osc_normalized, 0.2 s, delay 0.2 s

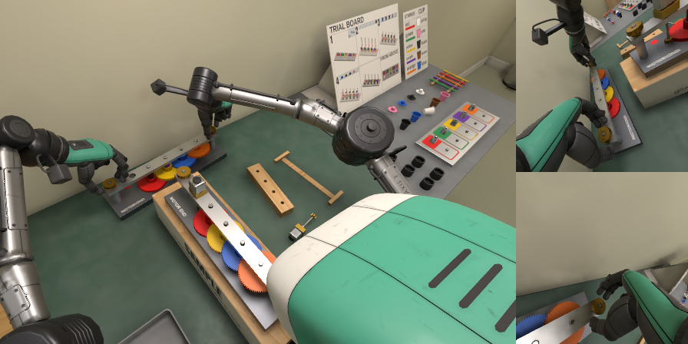R 735 -125 94, 0 0 -100, 70 -72 0, 39, tips 15 20 124, 24 74 125, 6 73 125, -10 41 60, -22 40 54. L 703 163 93, 0 0 -100, -25 97 0, 38, tips 15 -20 124, 24 -73 125, 6 -73 125, -10 -42 60, -22 -40 54. Base. Camera 201 189 621, 48 -46 -75, -62 -78 8

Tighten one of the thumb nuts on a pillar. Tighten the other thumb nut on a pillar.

[0.003, 0.002, 0.004, 0.000, 0.001, 0.056, 0.19, 0.000, 0.000, 0.000, 0.000, 0.000, 0.000, 0.000, 0.000, 0.000, 0.000, 0.001, 0.006, 0.003, -0.001, 0.008, 0.003, -0.001, -0.005, 0.000, 0.001, 0.069, 0.19, 0.000, 0.000, 0.000, 0.000, 0.000, 0.000, 0.000, 0.000, 0.000, 0.000, 0.011, 0.002, 0.003, 0.003, 0.010, 0.000, 0.000, 0.000]
